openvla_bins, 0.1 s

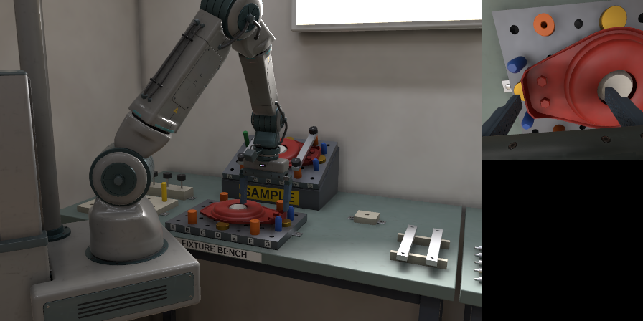R 62 112 1261, -3 97 23, -90 -12 41, 110. Base. Camera 455, 0 -98 -22

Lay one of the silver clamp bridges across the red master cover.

134 125 123 128 128 128 255 128 128 128
